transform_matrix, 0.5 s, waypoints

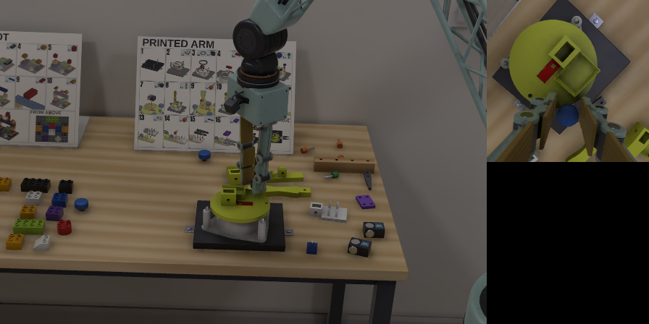R 541 -416 906, 0 0 -100, 57 -82 0, 35. Base. Camera 579 1164 1813, -1 -88 -48, -100 -1 4
matrix: 0.820 0.573 -0.001 0.541 0.573 -0.820 -0.003 -0.416 -0.002 0.002 -1.000 0.906; gripper: 0.035
base: 0.000 0.000 0.000

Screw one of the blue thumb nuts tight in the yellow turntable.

matrix: 0.816 0.579 0.005 0.520 0.579 -0.816 0.003 -0.437 0.006 0.000 -1.000 0.906; gripper: 0.034
